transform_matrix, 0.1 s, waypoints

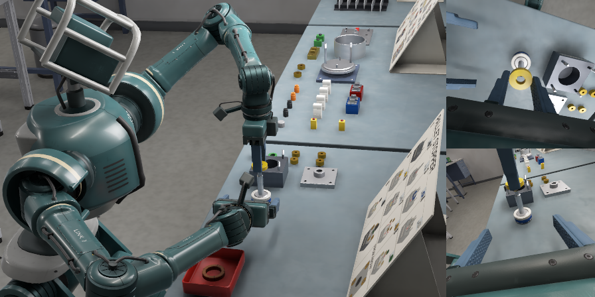R 405 33 64, -4 96 -29, 100 5 0, 105. L 403 133 111, 0 0 -100, -5 100 0, 37. Base. Camera 798 -1342 943, -28 84 -46, 96 28 -7
right matrix: -0.018 0.999 -0.042 0.405 0.292 0.045 0.955 0.033 0.956 0.004 -0.293 0.064; gripper: 0.105
left matrix: -0.999 -0.046 0.002 0.403 -0.046 0.999 -0.002 0.133 -0.002 -0.003 -1.000 0.111; gripper: 0.037
base: 0.000 0.000 0.000

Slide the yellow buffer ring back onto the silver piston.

right matrix: -0.017 0.999 -0.042 0.404 0.293 0.045 0.955 0.033 0.956 0.004 -0.293 0.064
left matrix: -0.999 -0.047 0.000 0.401 -0.047 0.999 -0.002 0.133 0.000 -0.002 -1.000 0.100; gripper: 0.000
